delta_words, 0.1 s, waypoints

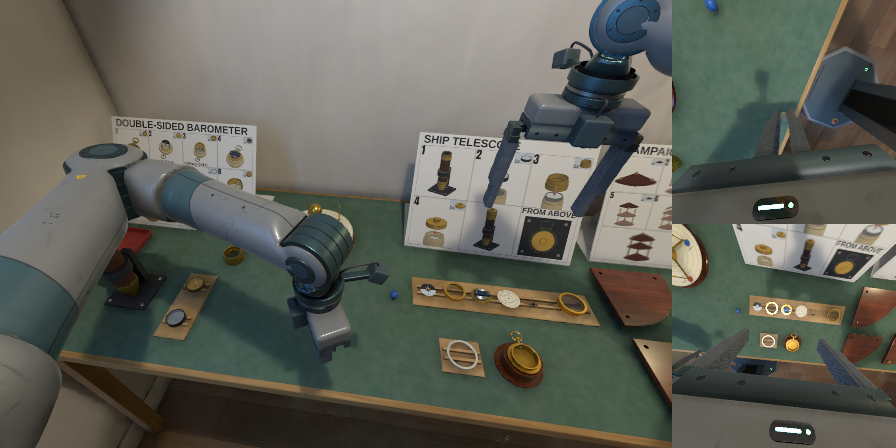R 325 317 402, 0 100 0, 99 0 -17, 128. L -24 535 258, 0 100 0, 35 0 -94, 15. Base. Head 10 42. Camera 622, 0 67 74, 100 0 0

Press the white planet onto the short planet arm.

R right 0 tipaway 0 L left 2 up 7 away 15 cw 1 close 15 B500500500 E499500
